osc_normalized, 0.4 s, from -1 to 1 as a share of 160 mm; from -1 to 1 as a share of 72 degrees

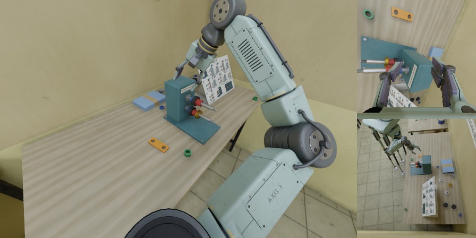R 707 -143 305, 39 32 -87, 52 70 49, 72. Base. Head -12 40. Camera 239 -17 506, 75 -15 -64, -20 -98 0

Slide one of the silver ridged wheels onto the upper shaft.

[0.372, 0.128, 0.043, -0.171, -0.035, 0.095, -0.20, 0.000, 0.000, 0.000, 0.000, 0.000]
